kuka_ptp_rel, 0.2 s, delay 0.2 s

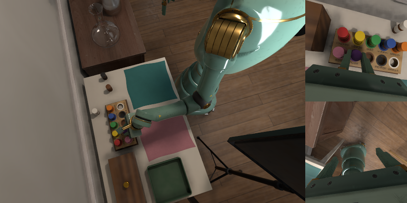R joints 89 33 -110 110 -126 84 -124, 391 -128 961, 0 0 -100, 0 -100 0, 110. L joints -10 12 54 106 47 -92 24, 246 619 884, 35 36 -86, 70 -71 -1, 28. Torso joints 423. Base. Camera 81 637 1738, 13 -25 -96, -88 -48 0

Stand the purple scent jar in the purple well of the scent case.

L: PTP_REL {A1 -0.01, A2 -0.08, A3 -0.11, A4 -0.30, A5 -0.25, A6 0.49, A7 -0.22}
L: GRIP(19.6)
